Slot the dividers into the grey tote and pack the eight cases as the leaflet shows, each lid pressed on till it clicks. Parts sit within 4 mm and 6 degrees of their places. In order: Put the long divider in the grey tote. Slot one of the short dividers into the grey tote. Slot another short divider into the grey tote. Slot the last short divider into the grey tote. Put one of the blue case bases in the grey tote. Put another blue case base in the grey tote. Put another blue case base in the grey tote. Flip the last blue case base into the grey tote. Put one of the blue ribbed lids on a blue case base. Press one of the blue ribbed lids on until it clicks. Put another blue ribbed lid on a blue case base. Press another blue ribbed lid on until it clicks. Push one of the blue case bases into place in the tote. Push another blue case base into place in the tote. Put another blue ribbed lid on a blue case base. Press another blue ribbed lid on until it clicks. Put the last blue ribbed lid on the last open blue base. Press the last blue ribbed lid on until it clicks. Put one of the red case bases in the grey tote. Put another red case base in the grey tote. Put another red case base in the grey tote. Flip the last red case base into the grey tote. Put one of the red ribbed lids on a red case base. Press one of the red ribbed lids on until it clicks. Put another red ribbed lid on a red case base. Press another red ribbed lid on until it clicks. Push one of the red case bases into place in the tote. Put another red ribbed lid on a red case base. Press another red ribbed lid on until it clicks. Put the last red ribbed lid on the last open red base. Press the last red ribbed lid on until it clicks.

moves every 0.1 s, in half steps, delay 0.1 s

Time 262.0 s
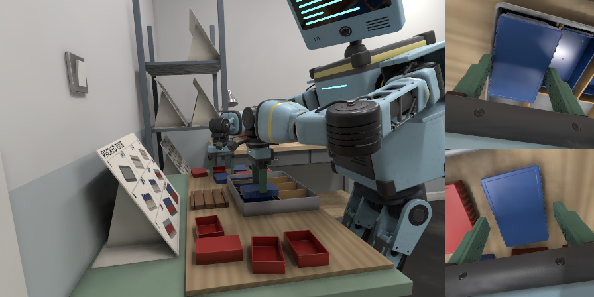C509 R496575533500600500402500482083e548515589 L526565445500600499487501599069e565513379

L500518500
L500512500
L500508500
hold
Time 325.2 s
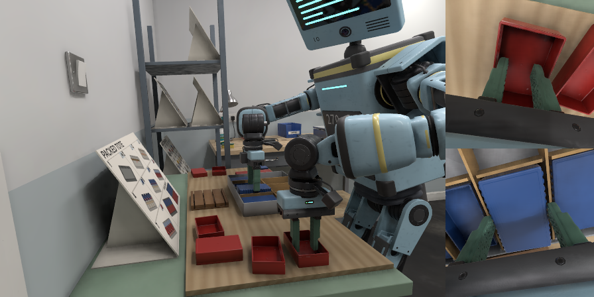C509 R524570466498600495513495401069e539514544 L542579383500600500400500492030e609509347

R499500498504500499500
R499502498505500496500
R499504498505500496500
R499502498504500499500
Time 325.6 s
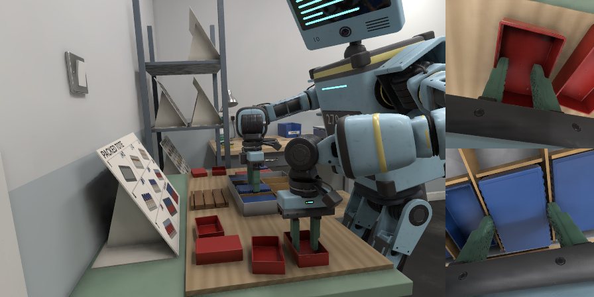C509 R524570465500600498513498401069e539514542 L542579383500600500400500492030e609508347

R500502500504500499500
hold
R501502502
hold
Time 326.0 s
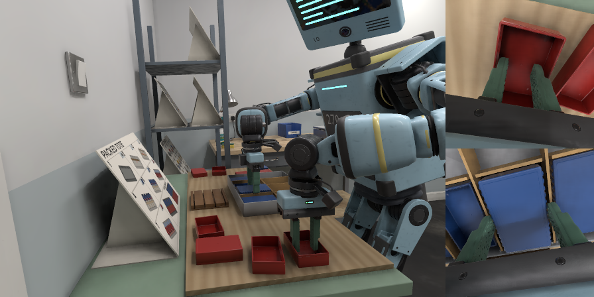C509 R524571465501600501513501401069e539513540 L542579383500600500400500492030e609509347

R500502500
hold
R500500500
hold
hold
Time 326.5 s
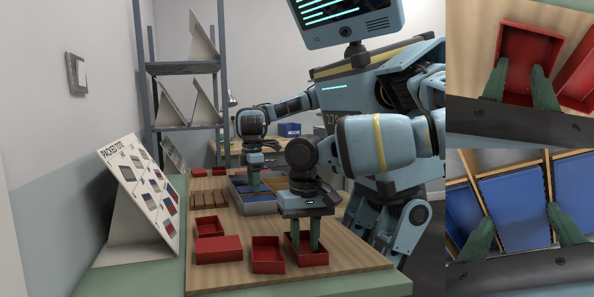C509 R524571465501600501513501401069e539514540 L542579383500600500400500492030e609509347

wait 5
R500500500500500500514
R500500500500500500506
hold
hold
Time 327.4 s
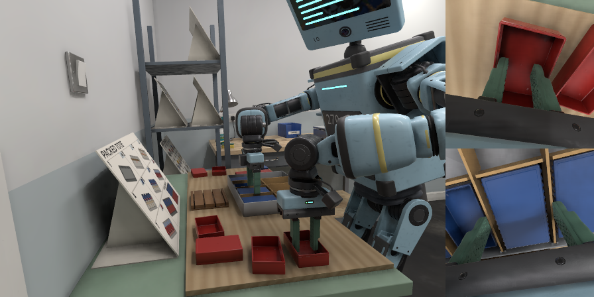C509 R524571465501600501513501401075e539514540 L542579383500600500400500492030e609508347

hold
hold
R500500500500500500491
R500500500500500500473
hold
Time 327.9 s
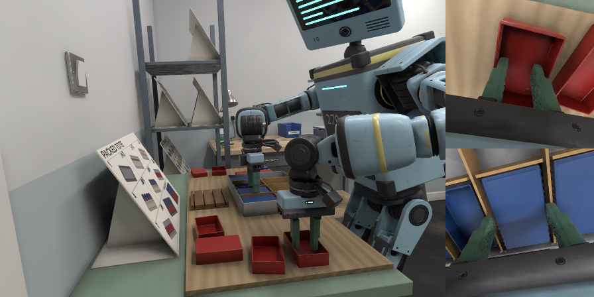C509 R524571465501600501513501401060e539514540 L542579383500600500400500492030e609509347

R499500498498500501483
R497502500
R498504501
R498508501
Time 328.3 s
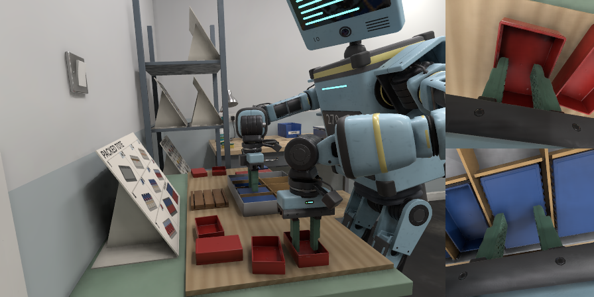C509 R523571465500600500513500401036e539514541 L542579383500600500400500492030e609508347

R500510500
R502508499
R502508499
R502512499
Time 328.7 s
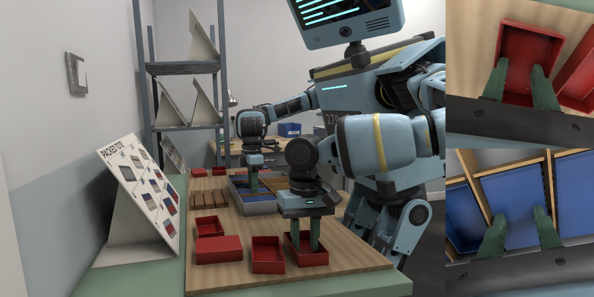C509 R523572465500600500513500401036e539514541 L542579383500600500400500492030e609508347

R503514500
R503514500
R503516500
R503518500
R501520502
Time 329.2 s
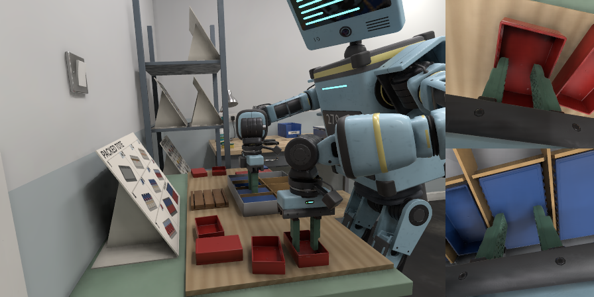C509 R523573465500600500513500401036e539515541 L542579383500600500400500492030e609508347

hold
R501522502
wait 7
R501516502
R501508502
R501492502
R502476506500502500505
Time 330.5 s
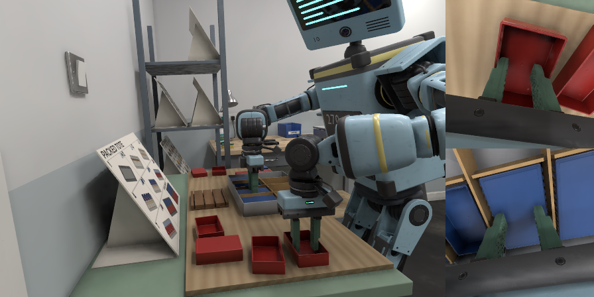C509 R523573465500600500513500401036e539514541 L542580383500600500400500492030e609509347

R503460518500506500500
R505460534500514500500
R510476557499522498500
R512494578499530498506
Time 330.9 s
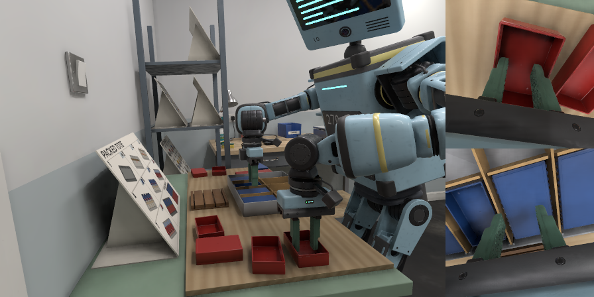C509 R524566469500600500508500400041e538511545 L542579383500600500400500492030e609508347

R514502587502534499500
R515502588502534499504
R518502589500534500500
R518502589500534500504
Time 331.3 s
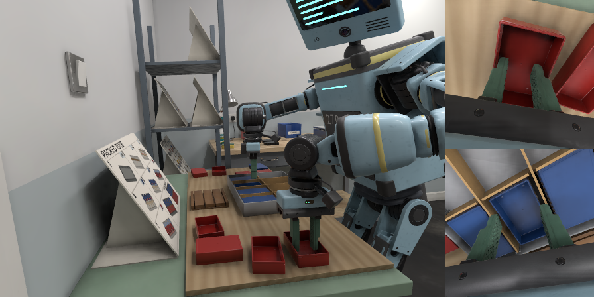C509 R527565487500600500483500401051e539512564 L542579383500600500400500492030e609508347

R515502588502534499500
R512502588500534497504
R514504587500534497500
R514504587502534499505
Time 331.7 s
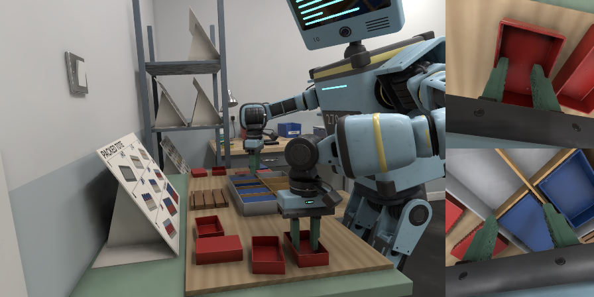C509 R531565509500600499455499411059e546513587 L542579383500600500400500492030e609508347

R514504587502534499500
R514504587500534500504
R514502587500534500500
R515502588502534499504
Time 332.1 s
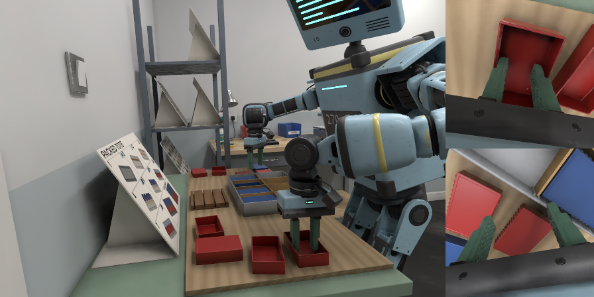C509 R534566526500600499436499423068e554512600 L542579383500600500400500492030e609508347

R515502585502534499500
R515504585500534500504
R514504587500534500500
R513502589502534499504
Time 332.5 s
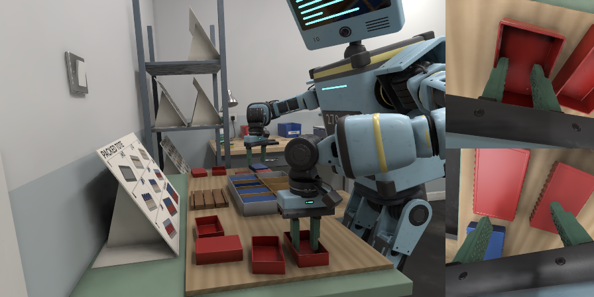C509 R537566545500600500418500442076e568509615 L542579383500600500400500492030e609508347

R515500588500534500500
R514502587500534500503
R513510575500530500500
R511520559500524500500
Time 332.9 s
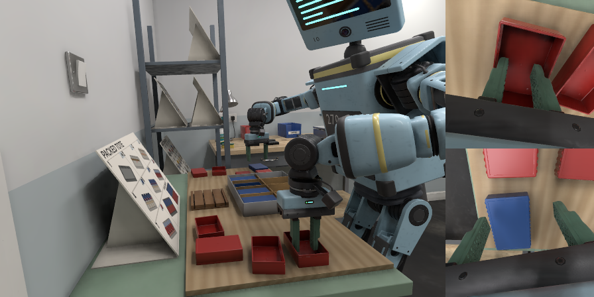C509 R540567564500600500406500465083e585504627 L542579383500600500400500492030e609508347

R508528534502514499500
R504530512
R501526502
R500518500
